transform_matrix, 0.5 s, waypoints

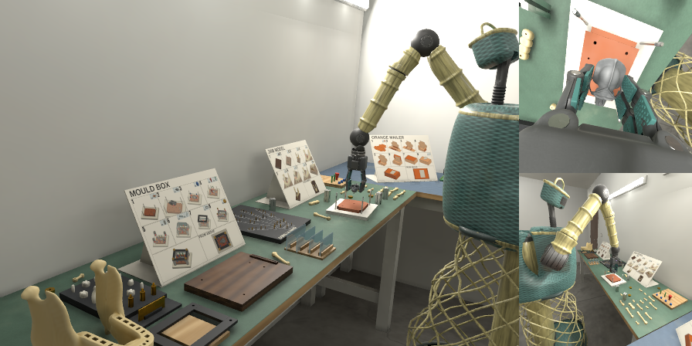R 578 33 977, -1 0 -100, -98 -20 1, 49. Base. Camera -273 1917 1487, 58 -78 -22, -79 -61 4
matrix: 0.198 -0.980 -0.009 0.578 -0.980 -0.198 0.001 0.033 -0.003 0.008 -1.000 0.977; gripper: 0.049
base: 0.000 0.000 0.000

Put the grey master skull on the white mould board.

matrix: 0.198 -0.980 -0.007 0.580 -0.980 -0.198 0.002 0.034 -0.003 0.006 -1.000 0.933; gripper: 0.039
